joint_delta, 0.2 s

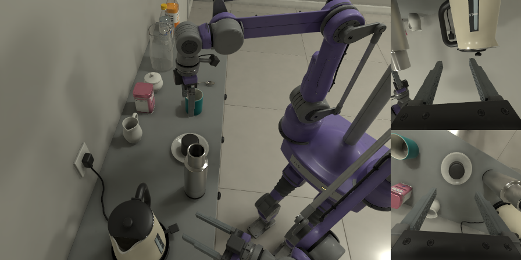R joints 30 1 85 4 84 -6, 360 -387 273, 0 0 -100, 41 91 0, 80. L joints -3 29 121 84 66 -94, 587 -68 225, 35 -93 -14, 94 35 0, 55. Torso joints 296. Camera 755 127 936, -40 -48 -78, -78 62 2

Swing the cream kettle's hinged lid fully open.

R502504461500500538500 L501536466519507492500
